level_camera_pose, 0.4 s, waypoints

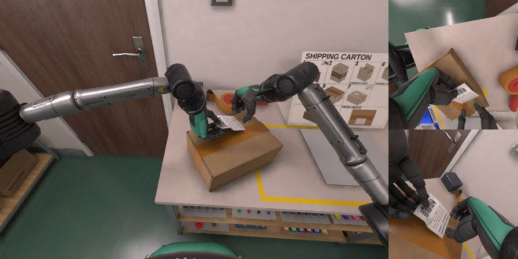R 157 376 395, -1 100 2, -42 -2 91, 30, tips 15 24 124, 21 69 125, 4 70 125, -13 70 122, -27 72 109. L 76 376 359, 79 48 38, 40 -87 28, 0, tips 15 -46 123, 21 -57 125, 5 -59 126, -12 -55 122, -28 -56 109. Base. Head 0 45. Camera 1358, 0 75 66, 100 0 0
R539594349499600502458498591030t500500500i500500500m500500500r500500500l500500500 L519594340579548538540413528000t500500500i500500500m500500500r500500500l500500500 B500500500 E500500

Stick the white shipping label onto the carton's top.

R537600348499600503459497591030t500501500r500501500 Lt501491496i500508497m500503499r501501500
